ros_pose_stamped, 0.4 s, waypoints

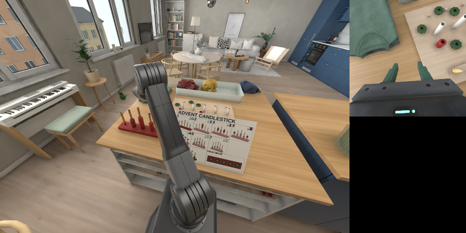R 668 364 144, 50 -11 -86, -21 -98 0, 53. Base. Head 15 40. Camera -86 24 666, 74 19 -65, 25 -97 0
pose: {position: {x: 0.6678, y: 0.3642, z: 0.1442}, orientation: {x: 0.959, y: -0.104, z: 0.263, w: 0.029}}
gripper: {position: 0.0526}
base: {forward: 0.0000, left: 0.0000, turn_left: 0.000}
head: {pan: 0.256, tilt: 0.700}

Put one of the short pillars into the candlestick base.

pose: {position: {x: 0.7245, y: 0.2210, z: 0.1017}, orientation: {x: 0.945, y: -0.194, z: 0.257, w: 0.053}}
base: {forward: -0.0001, left: 0.0000, turn_left: 0.000}
head: {pan: 0.253, tilt: 0.700}
